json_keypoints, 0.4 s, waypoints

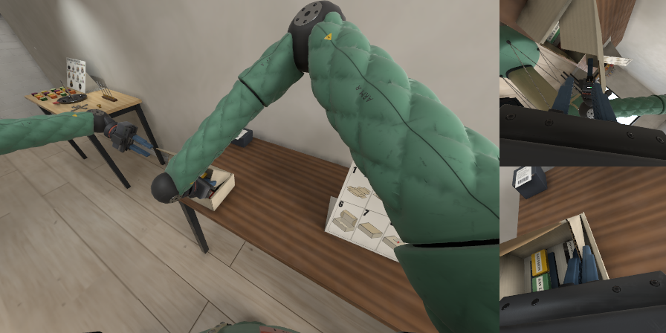R 598 154 128, 67 -39 -63, -58 -81 -12, 2. L 689 416 219, -25 -85 -47, 22 -52 82, 30. Base. Head 0 41. Camera 146 8 618, 75 0 -67, 0 -100 1
{"right": {"points": [516.9, 200.6, 203.0, 604.2, 163.1, 128.9, 591.5, 145.3, 126.2]}, "left": {"points": [719.0, 517.4, 275.6, 694.3, 402.8, 239.9, 683.3, 428.9, 198.8]}, "base": [0.0, 0.0, 0.000], "head": [0.000, 0.721]}

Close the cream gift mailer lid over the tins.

{"right": {"points": [516.9, 200.6, 202.4, 603.8, 162.3, 128.4, 592.3, 146.1, 126.0]}, "left": {"points": [738.7, 514.5, 263.6, 703.1, 398.1, 249.7, 682.7, 419.8, 209.7]}}
